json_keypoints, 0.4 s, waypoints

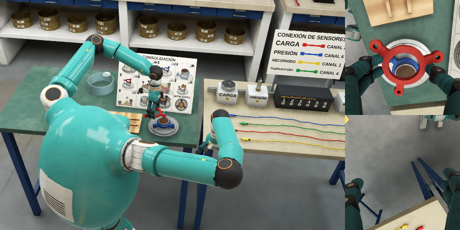R 297 -382 162, 0 0 -100, 0 100 0, 126, tips 0 -75 146, 12 74 147, -12 74 147. L 441 41 104, -2 0 -100, 95 30 -2, 65, tips 0 44 145, 12 -37 147, -12 -38 146. Base. Camera -615 -771 1260, 62 42 -66, 58 -81 4
{"right": {"points": [297.3, -382.5, 281.8, 297.0, -455.4, 161.8, 296.7, -309.3, 161.9], "thumb": [0.0, -74.9, 145.6], "index": [11.5, 73.7, 146.7], "middle": [-11.5, 73.7, 146.7]}, "left": {"points": [443.4, 41.1, 223.9, 481.3, 53.5, 103.0, 400.6, 28.0, 104.8], "thumb": [0.0, 44.4, 145.4], "index": [11.5, -37.0, 146.5], "middle": [-11.5, -37.6, 146.5]}, "base": [0.0, 0.0, 0.000]}

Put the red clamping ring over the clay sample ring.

{"right": {"points": [297.2, -383.0, 281.7, 296.9, -455.9, 161.6, 296.6, -309.8, 161.8], "index": [11.5, 73.6, 146.8], "middle": [-11.5, 73.6, 146.8]}, "left": {"points": [458.9, 6.8, 217.8, 491.4, 14.8, 97.4, 423.5, -1.6, 98.2], "thumb": [0.0, 32.5, 144.4], "index": [11.5, -27.6, 145.5], "middle": [-11.5, -28.2, 145.4]}, "base": [0.1, 0.0, 0.000]}
